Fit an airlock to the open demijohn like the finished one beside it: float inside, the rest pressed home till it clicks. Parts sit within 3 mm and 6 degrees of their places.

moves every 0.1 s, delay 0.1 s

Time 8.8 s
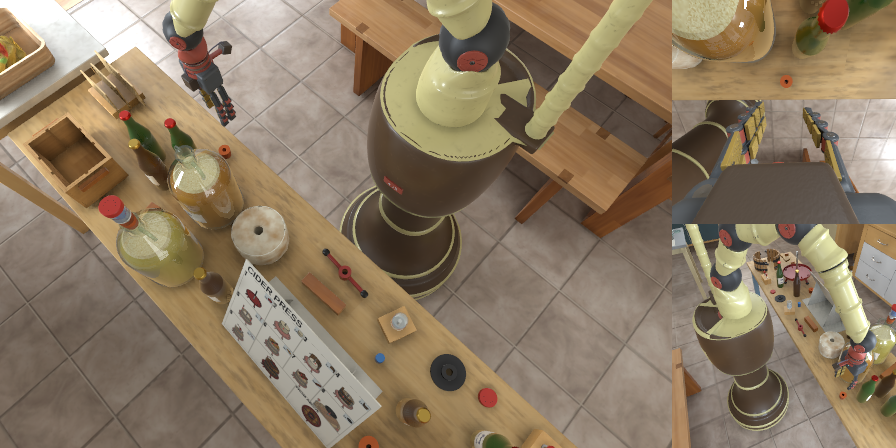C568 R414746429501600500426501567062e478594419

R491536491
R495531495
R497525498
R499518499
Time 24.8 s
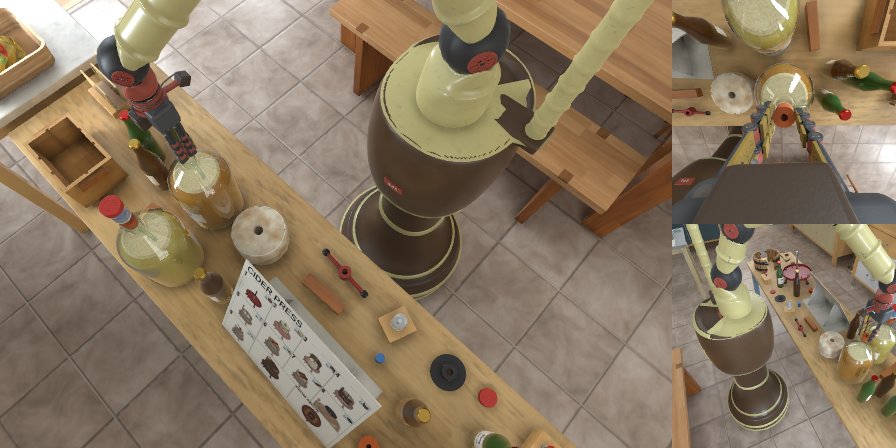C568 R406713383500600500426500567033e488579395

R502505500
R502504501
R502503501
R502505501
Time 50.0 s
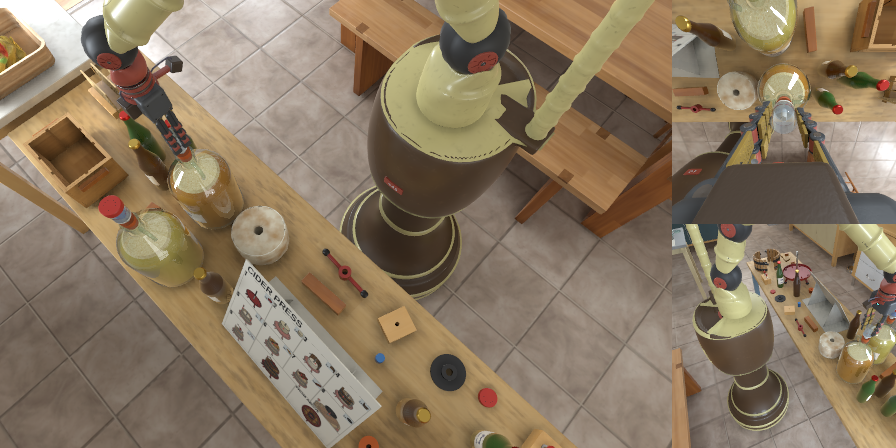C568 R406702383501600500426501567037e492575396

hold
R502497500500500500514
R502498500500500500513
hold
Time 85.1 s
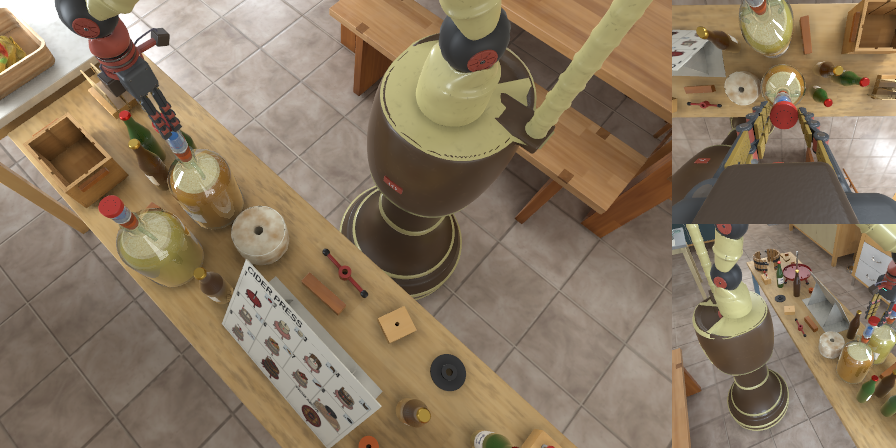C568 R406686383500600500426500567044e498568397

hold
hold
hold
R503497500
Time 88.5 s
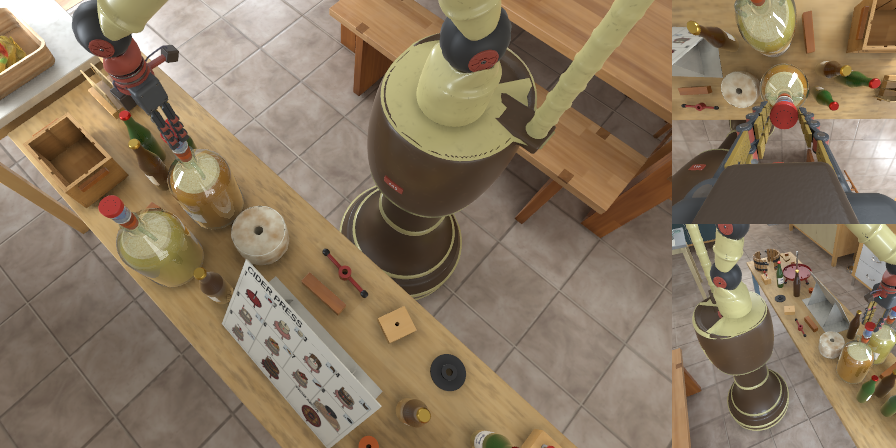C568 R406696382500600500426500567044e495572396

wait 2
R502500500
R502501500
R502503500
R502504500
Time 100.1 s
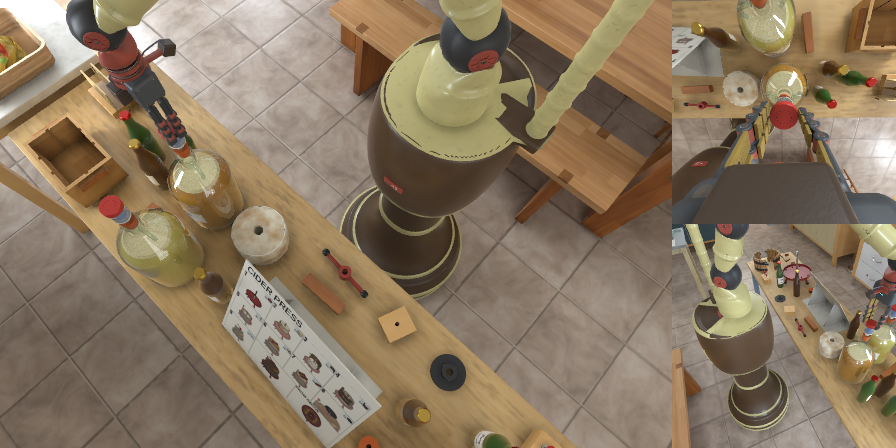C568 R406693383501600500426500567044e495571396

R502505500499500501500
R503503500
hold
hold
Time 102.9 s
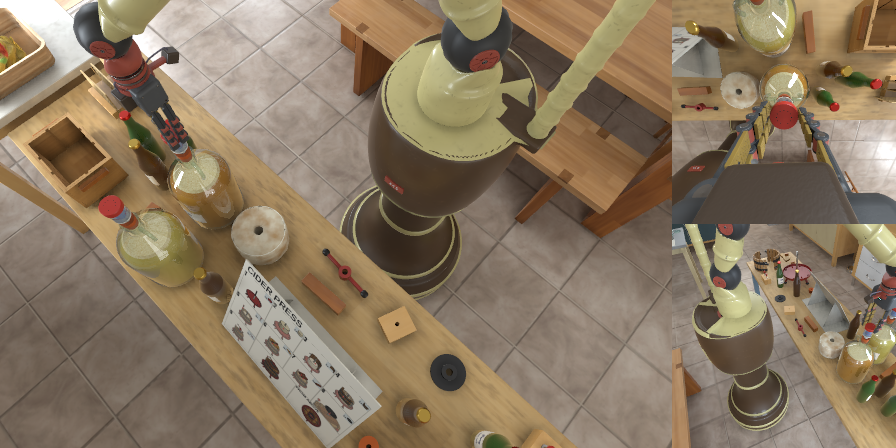C568 R406697383500600499426501567044e494573396

R503510500
R503511500
hold
hold
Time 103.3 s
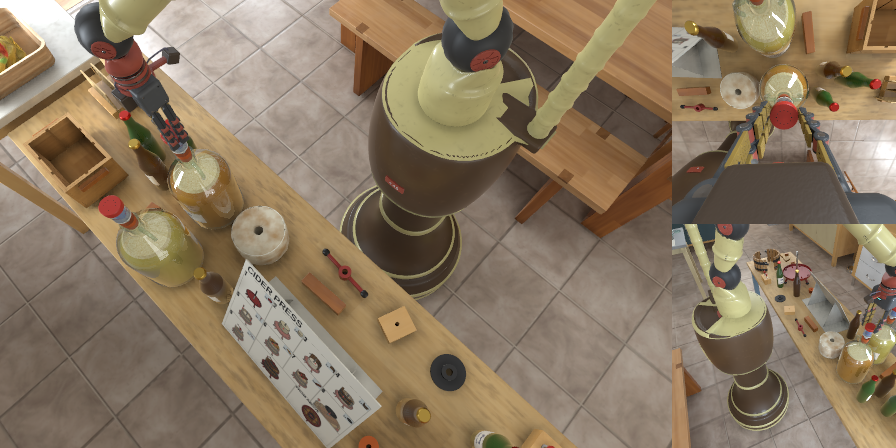C568 R406697382500600500426500567044e494573396

hold
R503509501
R503508501
R503506501
R503504500
R503501500
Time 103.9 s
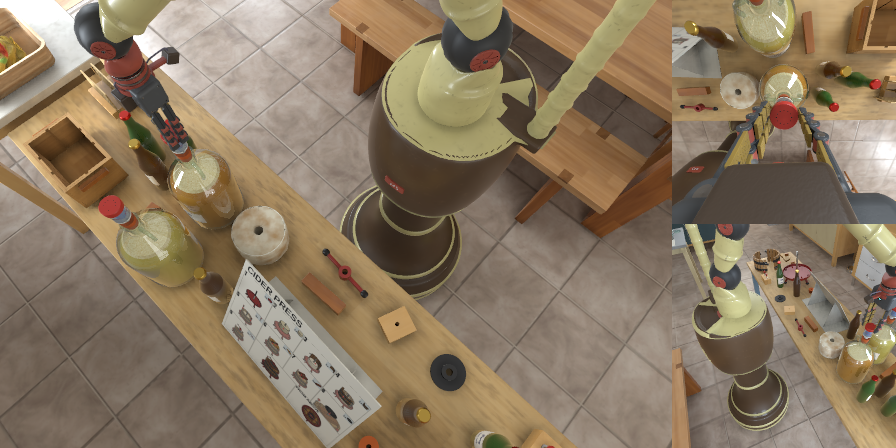C568 R406697383500600500426500567044e494573396

R503499500
R503498500
R503497500500500500514
R503497500500500500511
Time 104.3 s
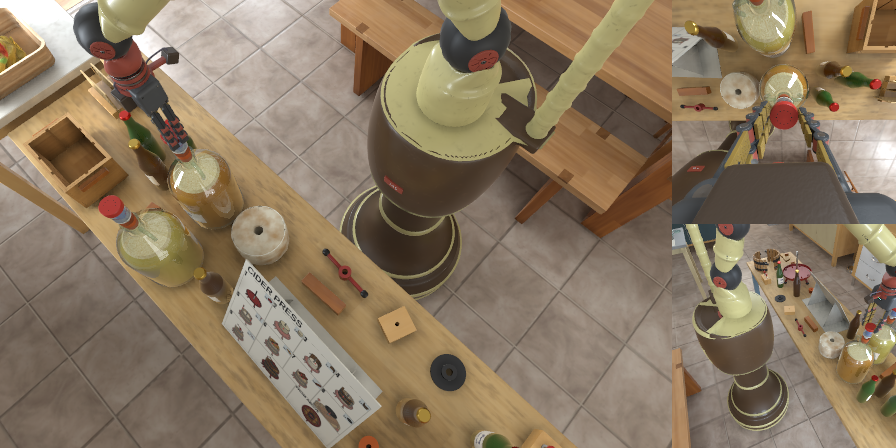C568 R406697382500600500426500567044e494572396

hold
hold
hold
hold
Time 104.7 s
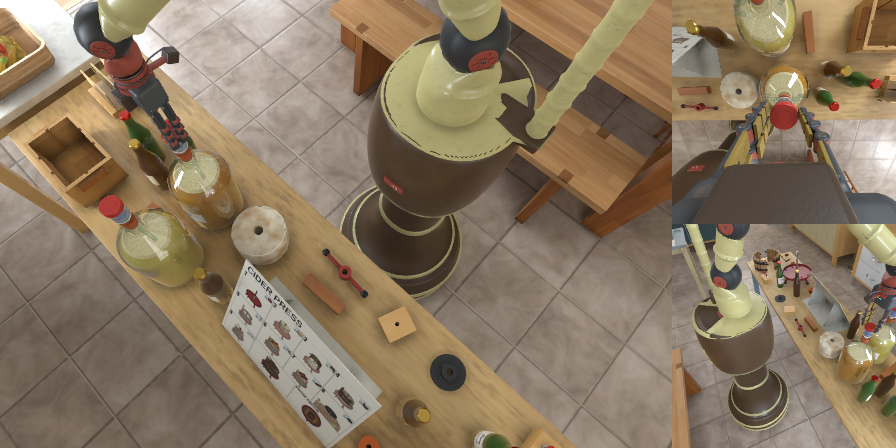C568 R406696382500600500426500567052e495572396

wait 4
R502498500500500500460
R502498500500500500460
R501498500500500500460
hold
hold
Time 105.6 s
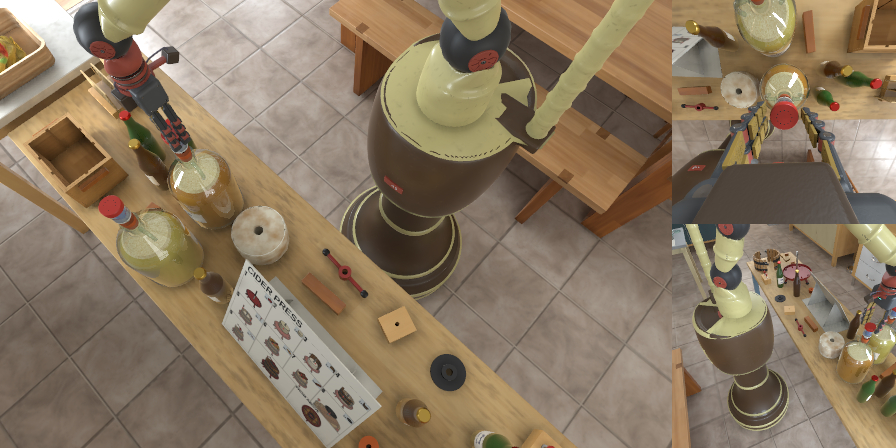C568 R406696382500600500426501567055e494572396

R502499500500500501460
R502498500500500501460
R502498500500500500490
R502499500500500500490
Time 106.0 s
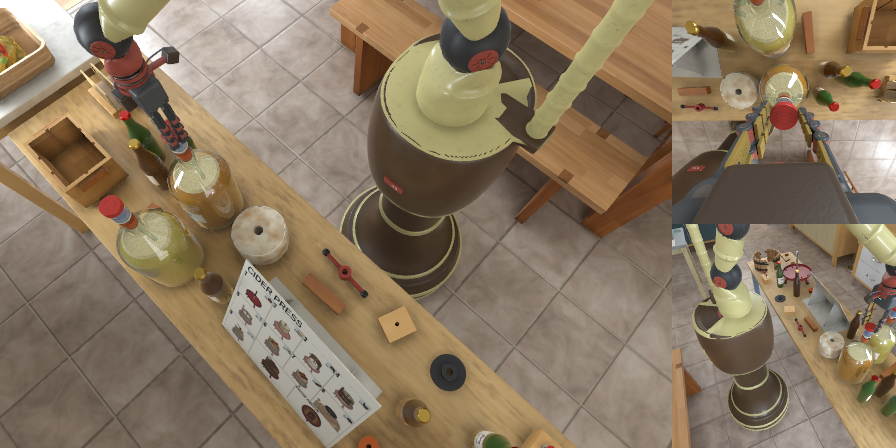C568 R406696382500600500426500567045e495572396

R502499500500500500490
hold
hold
hold
hold
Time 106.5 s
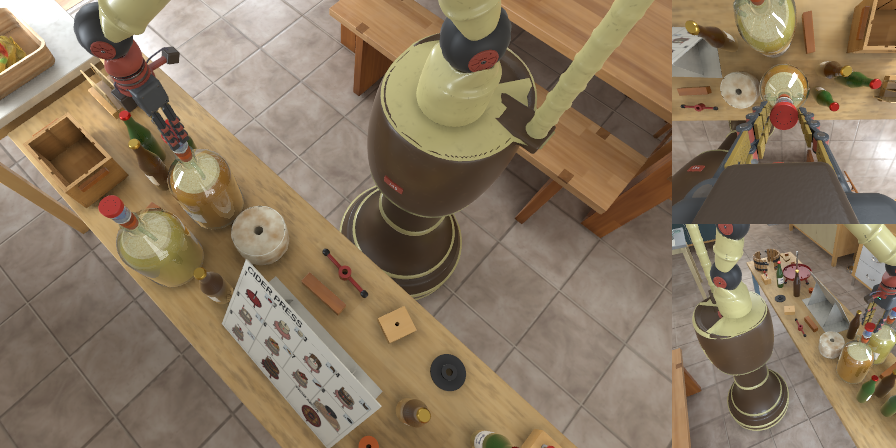C568 R406696382500600500426500567044e495572396

R501494500
R501489500
R502481500
R502478501
R502479501
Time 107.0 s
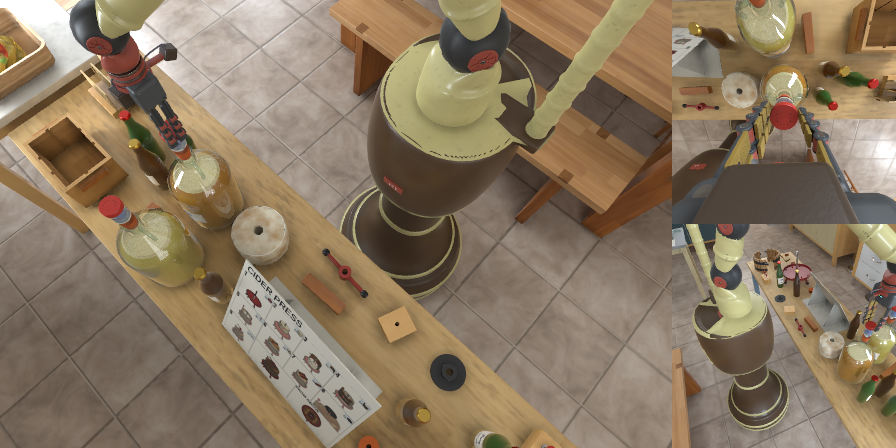C568 R406692382500600500426500567044e497570397

R501485500
hold
R501496500
hold
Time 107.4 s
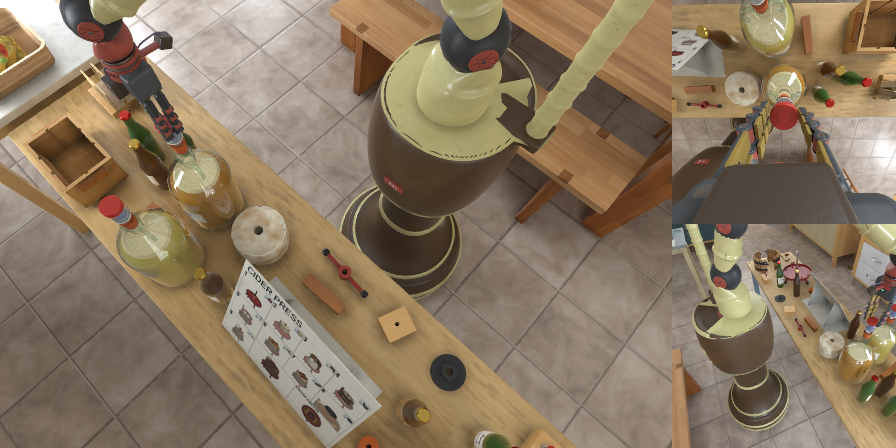C568 R406687382500600500426500567044e498569397

hold
hold
R502500500
R502503500
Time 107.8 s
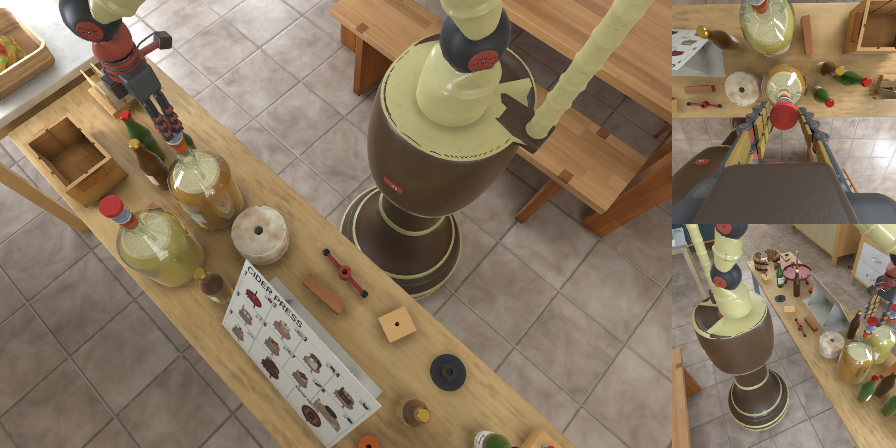C568 R406687383500600500426500567044e498569397

R502506500
R501508500
R502509500
R502509500
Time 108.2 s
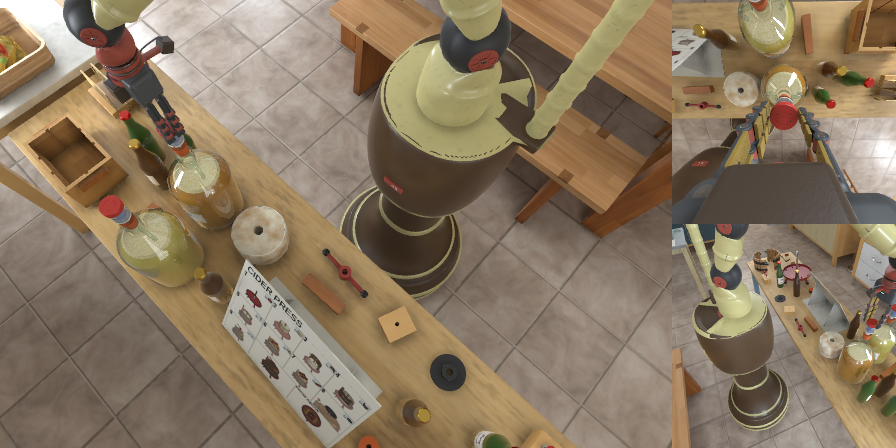C568 R406691382500600500426500567044e496570397

R502508500
R502508501
R502506501
R502504501
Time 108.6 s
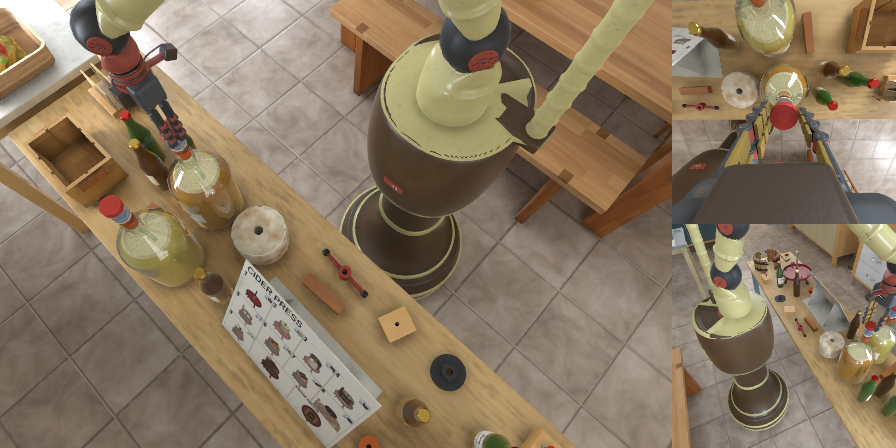C568 R406695383500600500426500567044e495571396

R502501500
hold
hold
hold
R501498500
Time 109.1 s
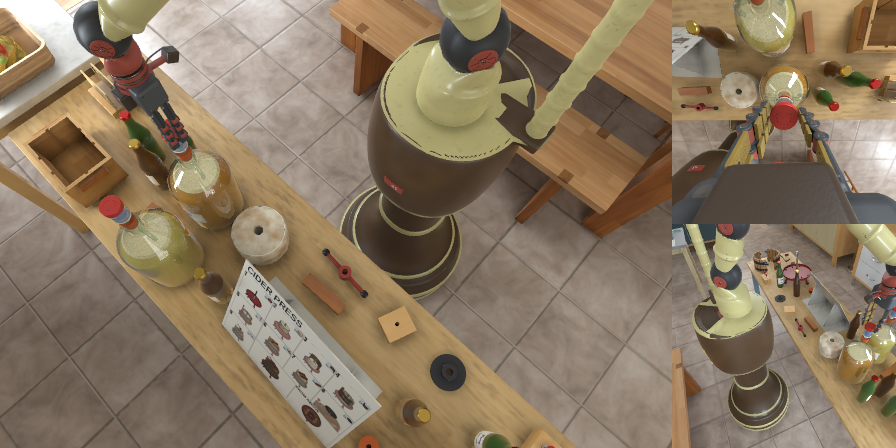C568 R406696383500600500426500567044e495572396

R501498500500500500531
hold
hold
hold
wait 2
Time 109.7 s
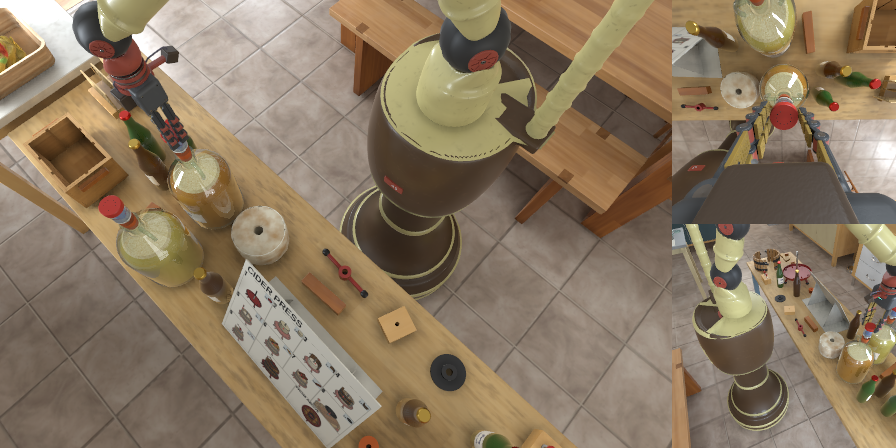C568 R406696383500600500426500567049e495572396

hold
hold
hold
hold
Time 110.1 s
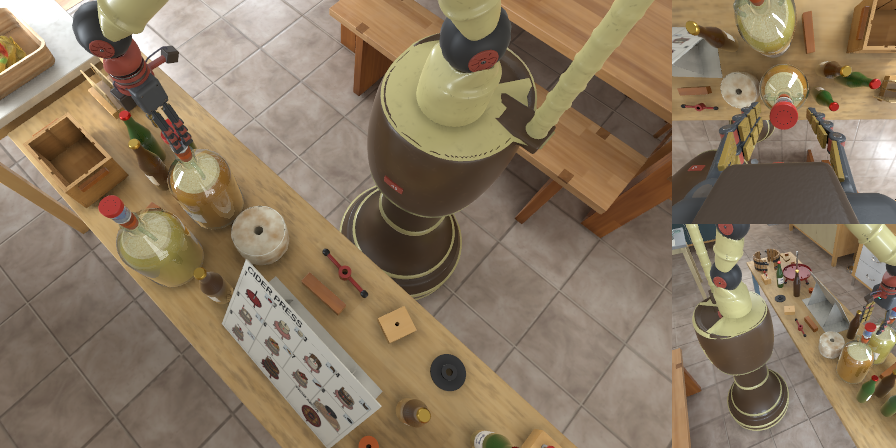C568 R406696383500600500426500567075e495572396

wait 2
R502497500
R502495500
R502492500
R502490500
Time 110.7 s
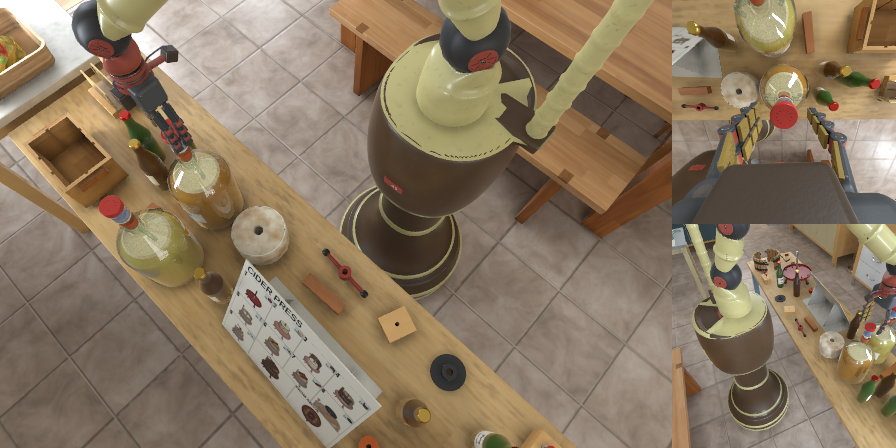C568 R406695382500600500426500567075e495571396

R502488500
R502486500
R503484499501500502500
R504483498503500504500
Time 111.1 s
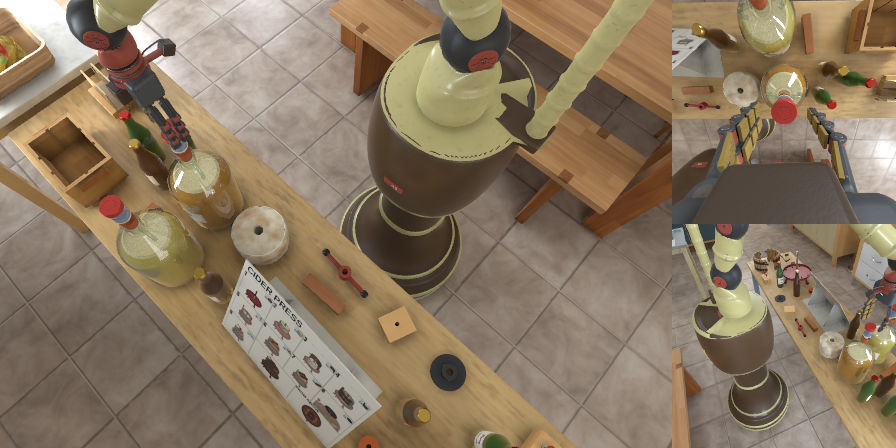C568 R406690382499600500426499567075e498569397

R507484495507500507500
R510486493510500511500
R513491491512500513500
R514494490513500514500
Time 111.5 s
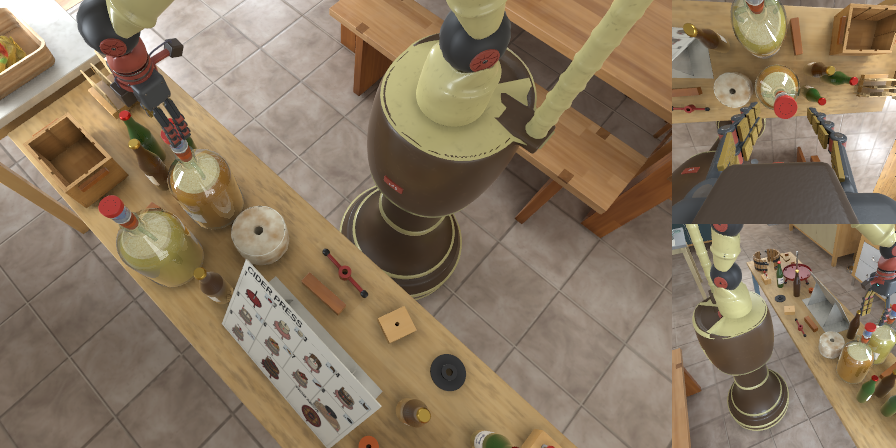C568 R409685380486598512427481566075e507564393

R514498490513500513500
R513500490512500513500
R513501490512500513500
R513501490512500514500
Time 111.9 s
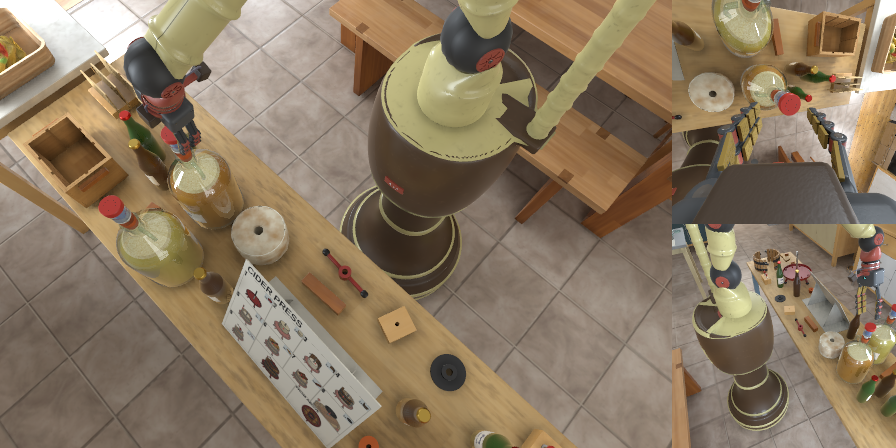C568 R414686376468590529433457561075e515562388

R514501490512500514500
R514501490512500514500
R513501490512500514500
R513501489512500513500
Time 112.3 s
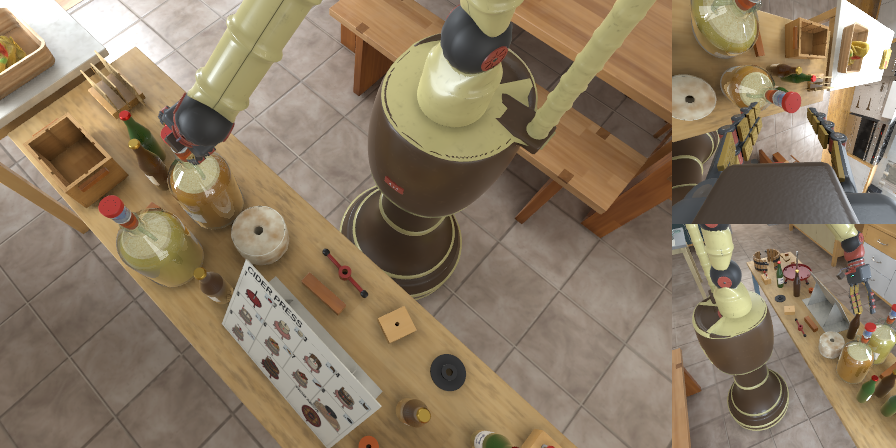C568 R419687371452576543444435551075e520565382

R513501490512500513500
R513502491512500514500
R513504492512500514500
R511506492512500514500
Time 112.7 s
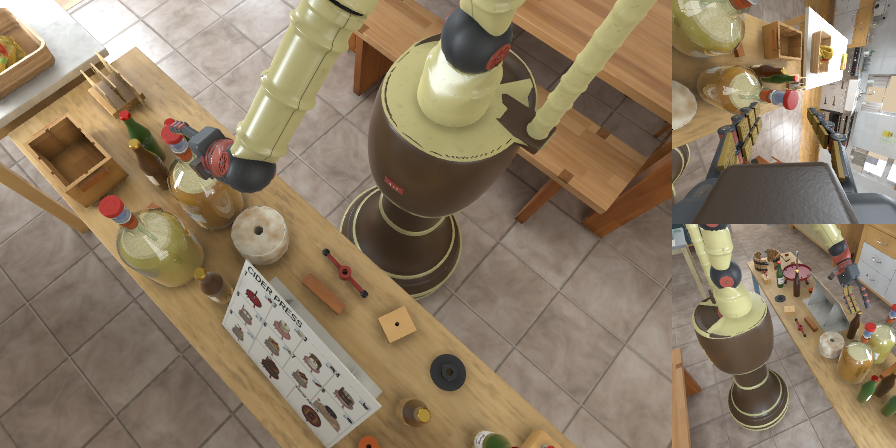C568 R424688367439558555458418539075e521571374

R508510494513500513500
R504513498513500513500
R500514502512500514500
R497514505512500514500
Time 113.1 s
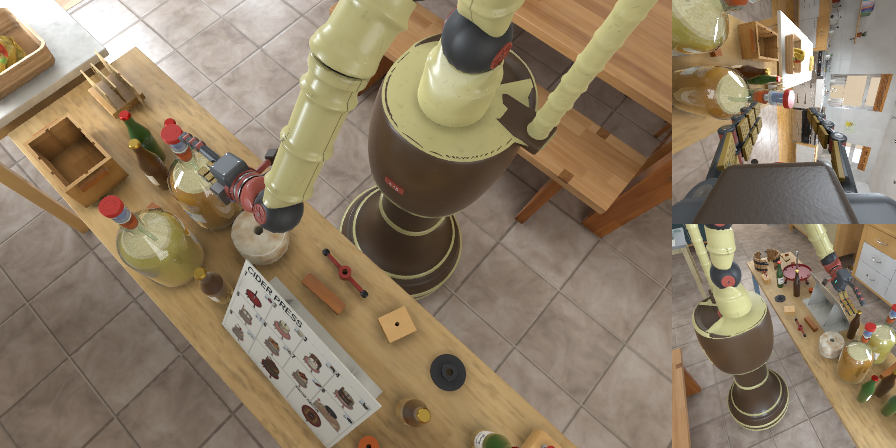C568 R425693365431535563474406524075e517583363

R496513506510500512500
R495513506508500509500
R494512507505500505500
R493512509502500502500
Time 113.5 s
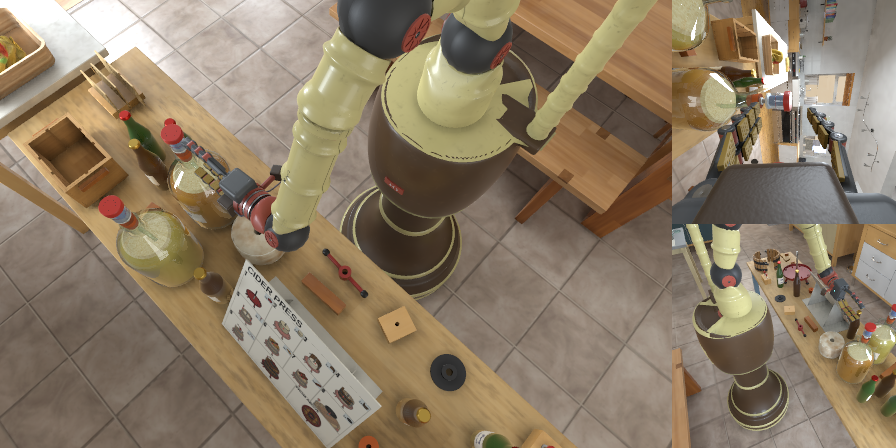C568 R423699367427518566487402512075e510595356

R492508509
R492506510
R492503509
R493501507
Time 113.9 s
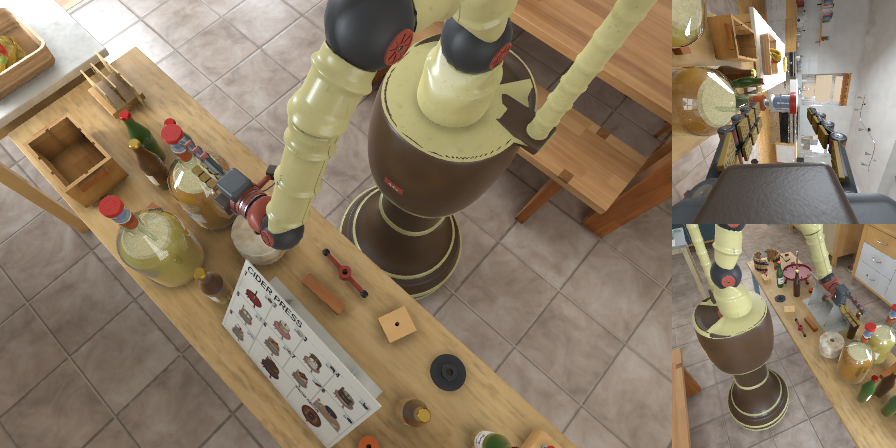C568 R420702370427517566487402512075e508597357

R495500505
R497499504
hold
hold
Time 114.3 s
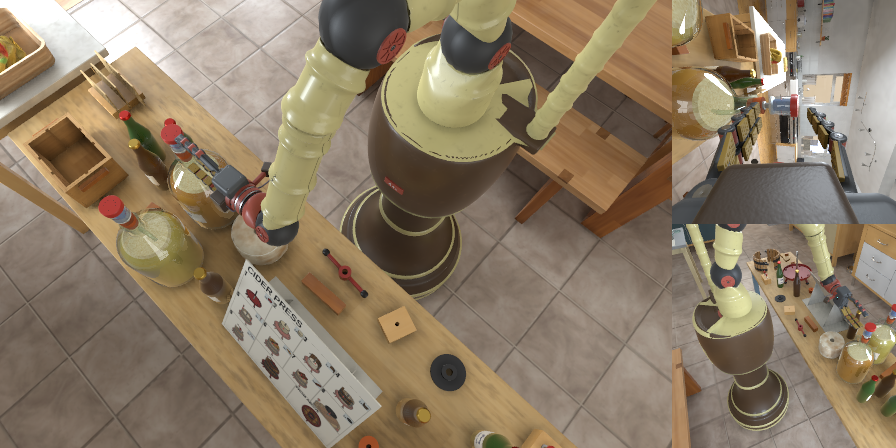C568 R418702372427518566487402512075e506598358

hold
hold
hold
R500499501
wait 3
R500499502
R499499504
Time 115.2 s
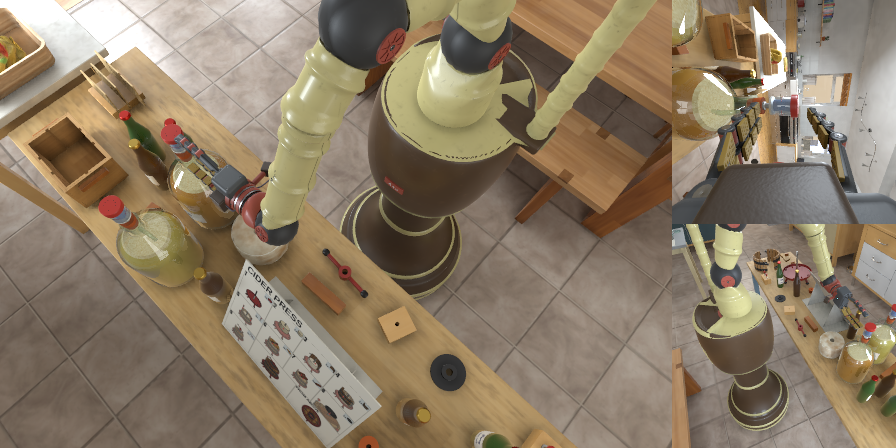C568 R417703372427518566487402512075e506598358

R497499505
R496498506
R495498507
R494498508
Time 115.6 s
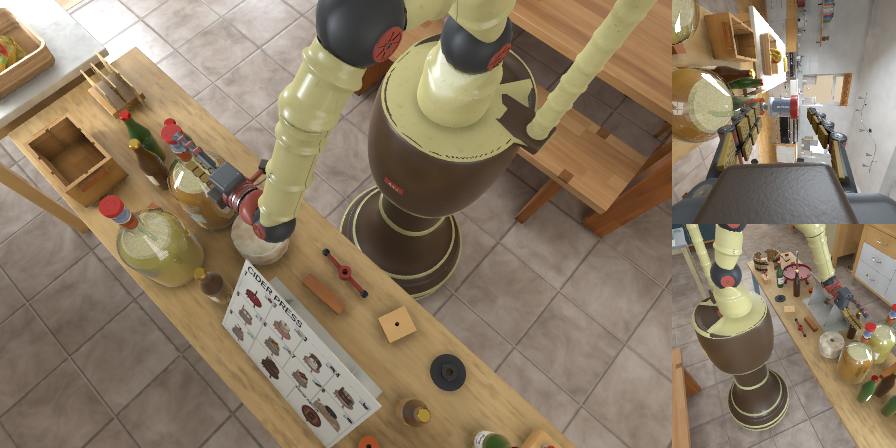C568 R416703374427518566487402512075e505598359

R493499508
R493499508
R493499508
R494498508
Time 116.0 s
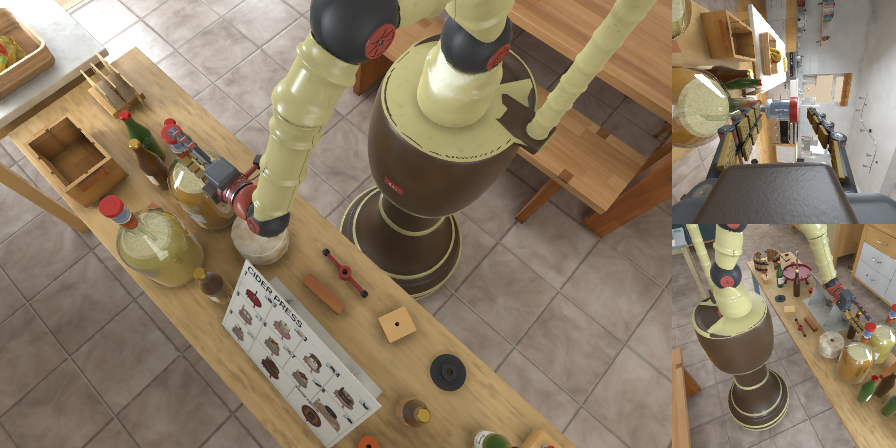C568 R412703377427518566487402512075e503598361

R495498507
R495498505
R496498504
R498498503
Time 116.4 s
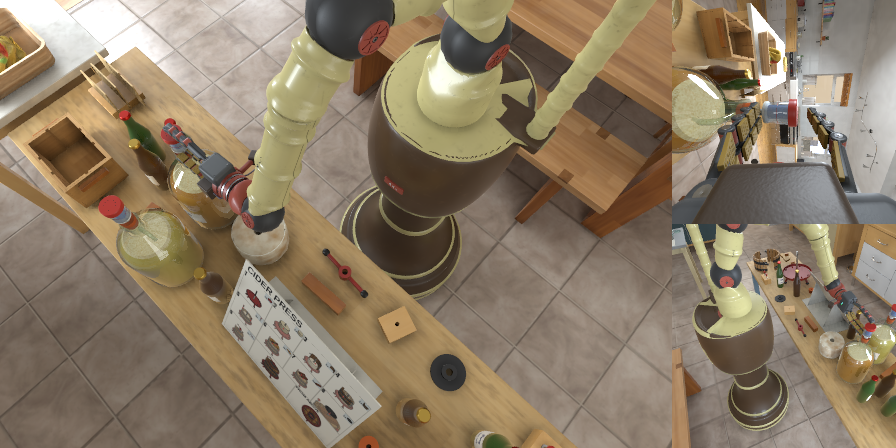C568 R410703379427518566487402512075e501599363

R500498502
hold
hold
R501499501
R502500501
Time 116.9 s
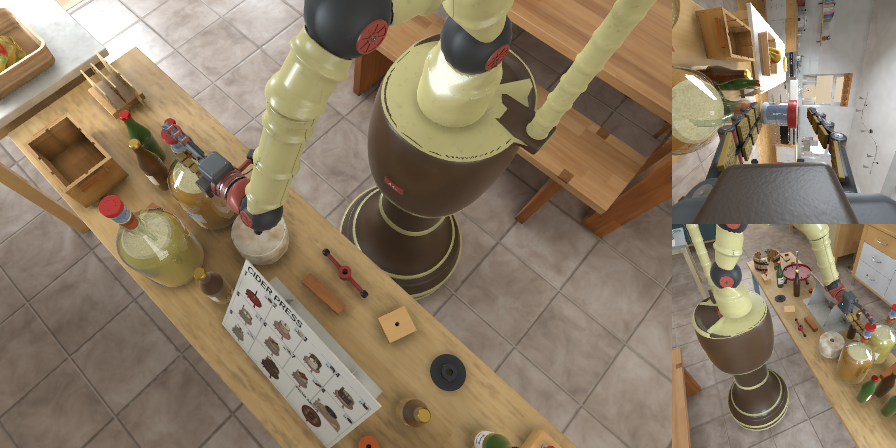C568 R410703380427518566487402512075e501599363

R502501501
R501501501
R501501501
R501501501
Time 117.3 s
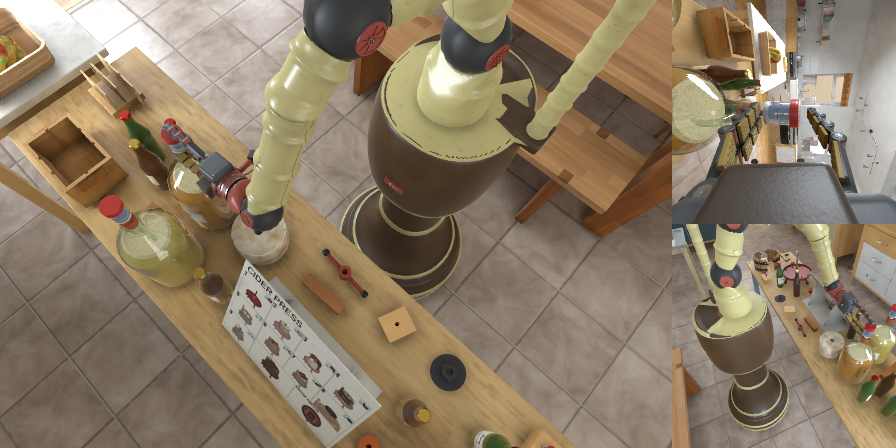C568 R410704380427518566487402512075e501599363

hold
hold
hold
R500500501
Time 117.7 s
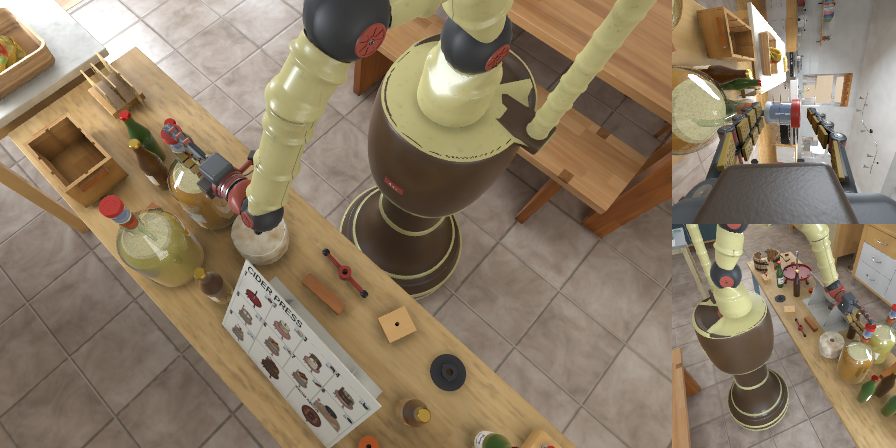C568 R410704380427518566487402512075e501600363

hold
R500502501
R501502501
R501503501
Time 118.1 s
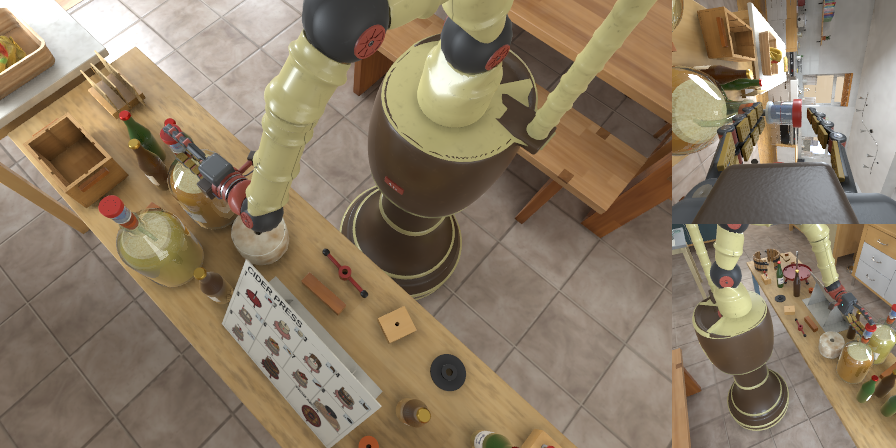C568 R410705380427518566487402512074e500600362

R500501501
R500500501
hold
hold
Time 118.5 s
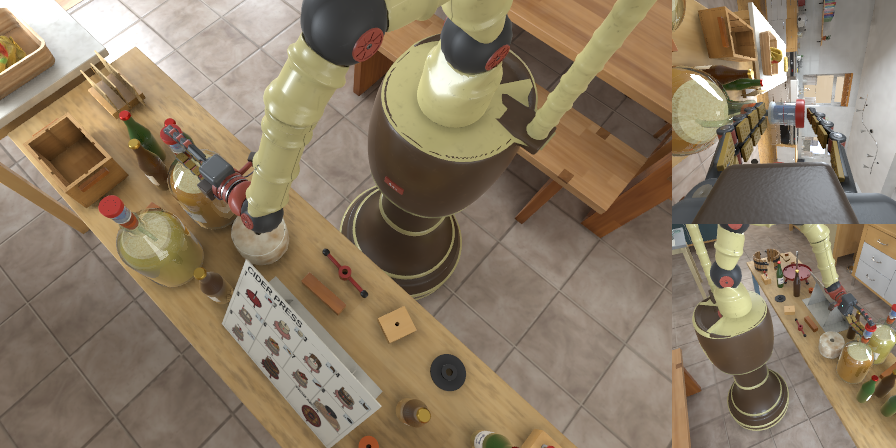C568 R410706380427518566487402512074e500601362

R501499501
R501500501
hold
hold
R501499501500500500492
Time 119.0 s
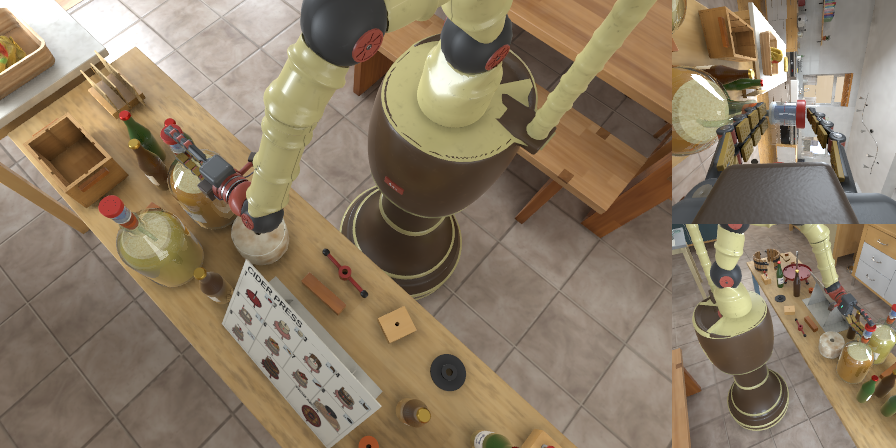C568 R410706380427518566487402512074e500601362

hold
hold
hold
hold
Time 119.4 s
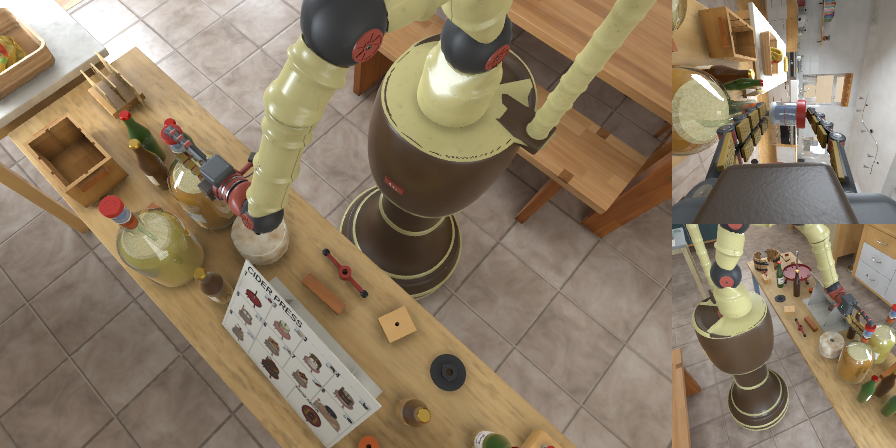C568 R410706380427518566487402512069e500601362

hold
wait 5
R501500501
R501501501
R501502501
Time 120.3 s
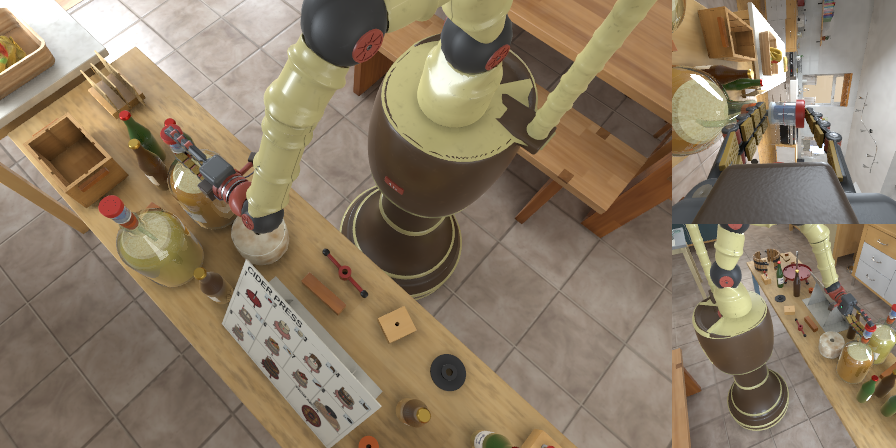C568 R410706380427517566487401512067e500601362

R501502501
hold
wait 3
R500501502499500499507
hold
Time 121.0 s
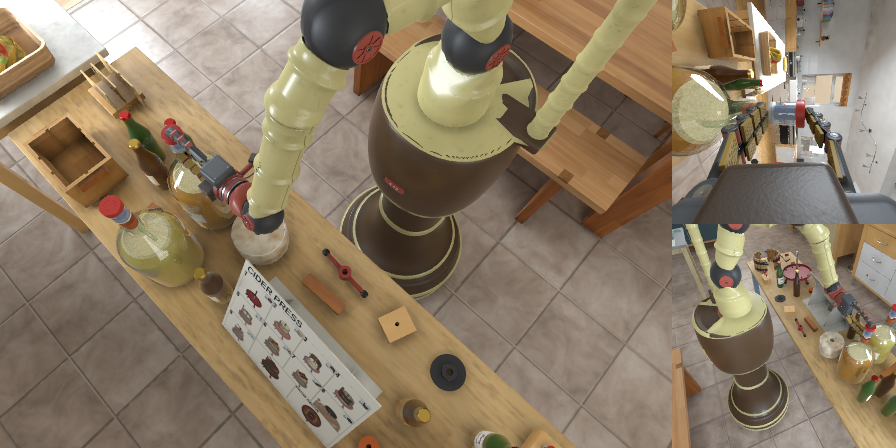C568 R410706380427517566488401512068e500602362

R500500502
R500499502
R500497502
R501495501
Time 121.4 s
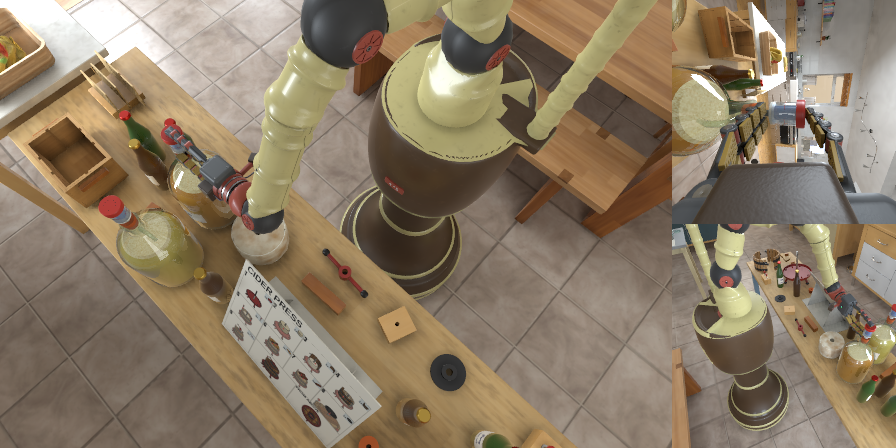C568 R410706380427517566487402512074e500601362

R501493500
R501494500
R502494500
R502494500
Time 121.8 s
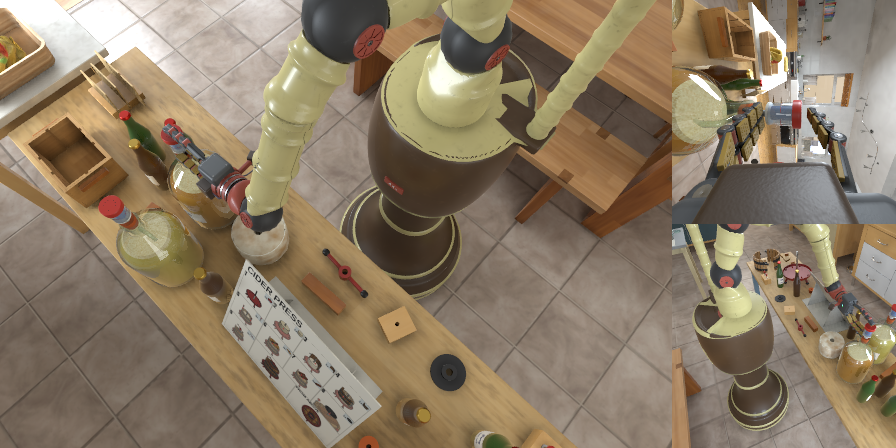C568 R410705380427518566487402512075e501600363

R501494501
R501495501
R501496501
hold
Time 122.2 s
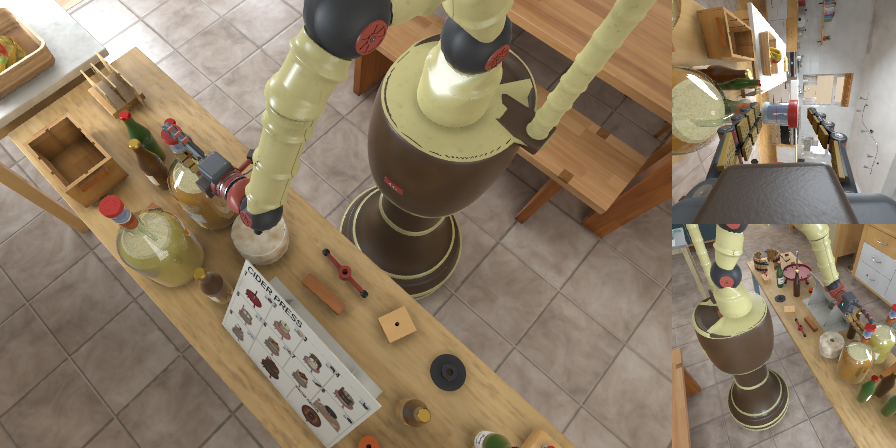C568 R410703380427518566487402512076e501599363

hold
hold
R501498501
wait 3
R501497500
R501496500
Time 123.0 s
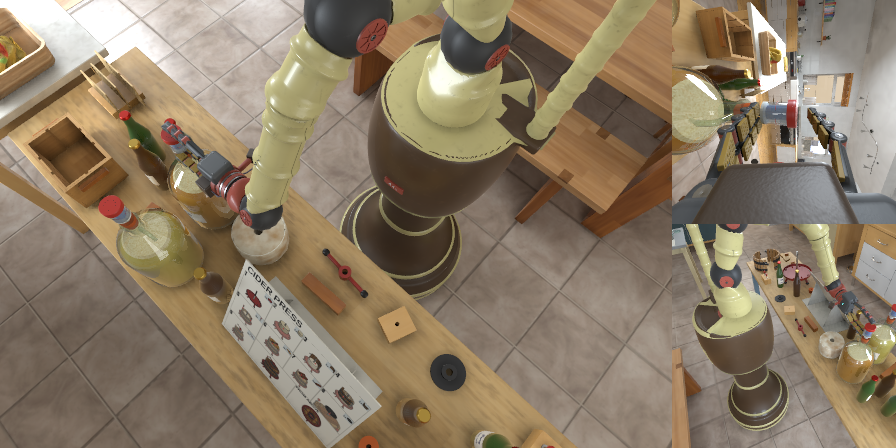C568 R410703380427518566487402512076e501598363

R501496501
R502496501
hold
hold
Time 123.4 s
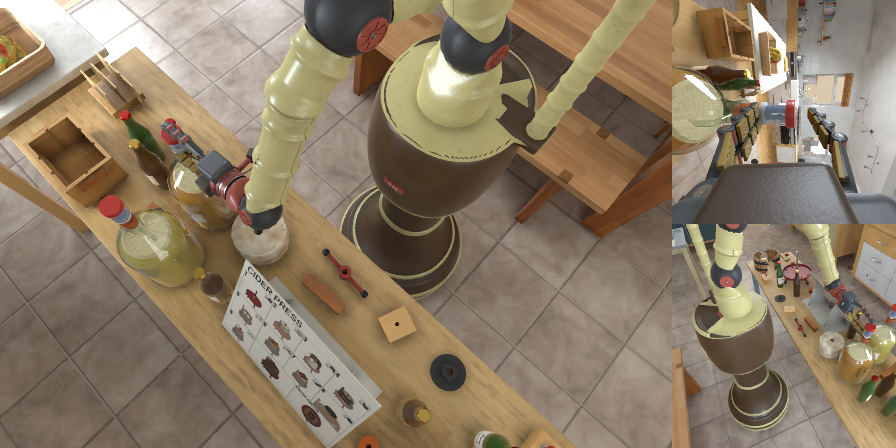C568 R410702380427518566487402513077e502598363

hold
hold
R502497501
R501500501
R501502500
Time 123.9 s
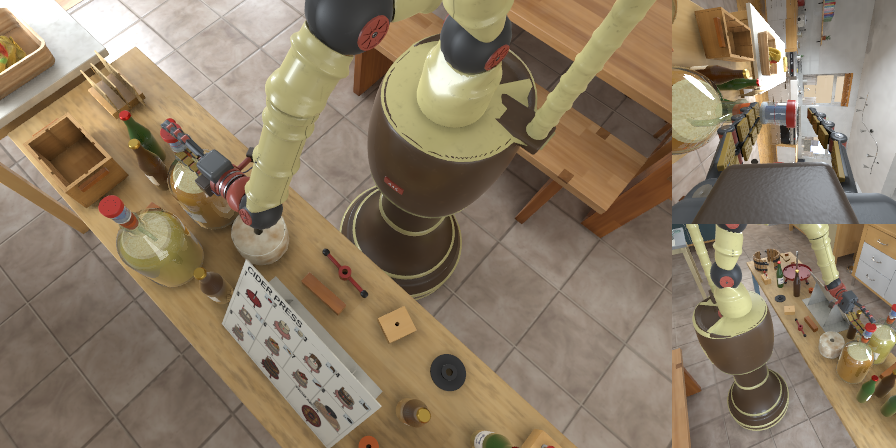C568 R410702380427518566487402512076e502598363

R501502500
R504500498
R506499496
R510498493
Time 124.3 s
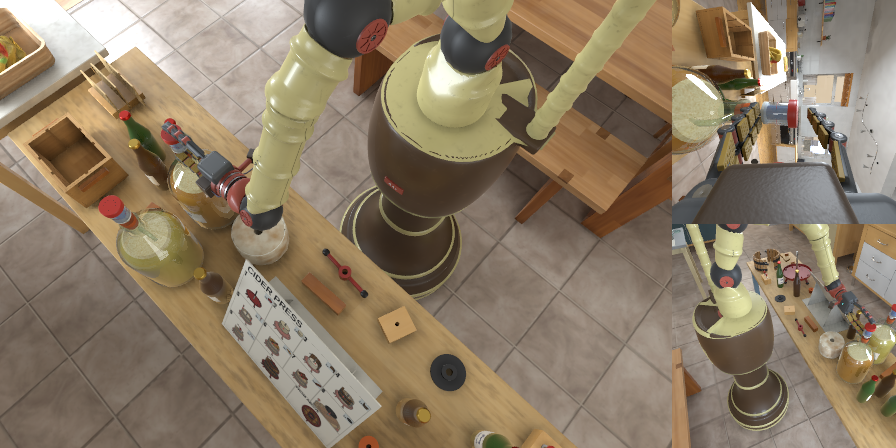C568 R410703379427518566487402512076e502598363

R513498490
R517498486
R519498484
R522494483
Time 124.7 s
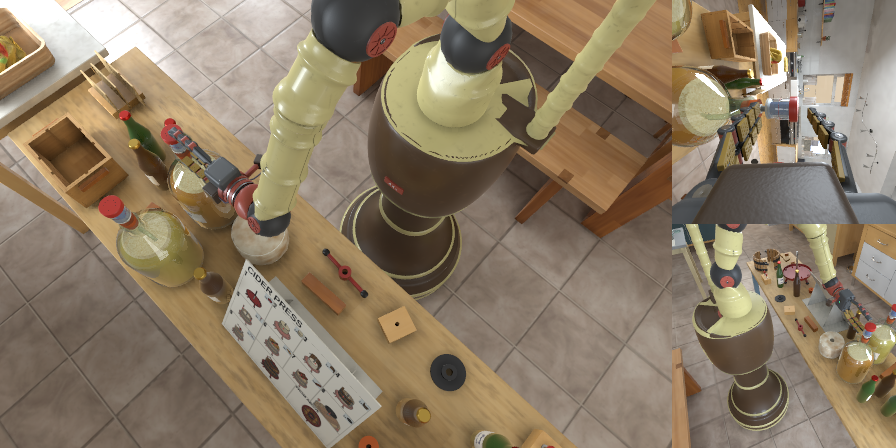C568 R416703375427518566487402512076e505598359

R524489483500500500540
R524484483500500500540
R523480485500500500540
R522477486500500501540
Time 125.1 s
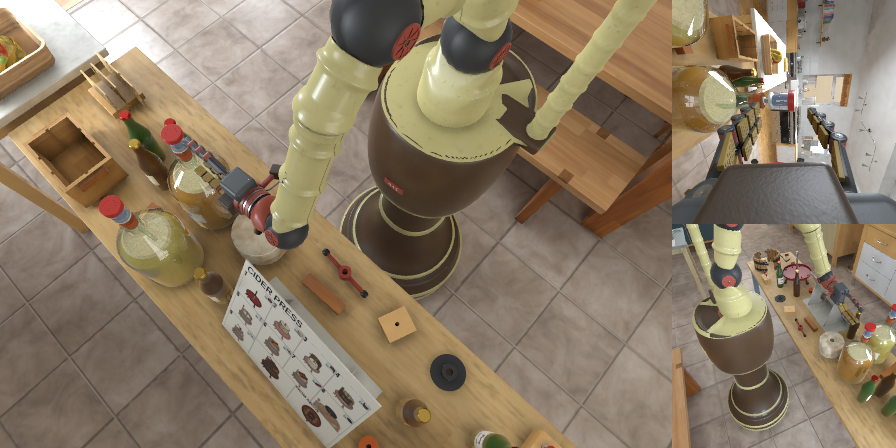C568 R425699367427518566487402512076e512593357

R522476487500500501540
R521475487500501500540
R520475487500501500540
R518477489500501500540
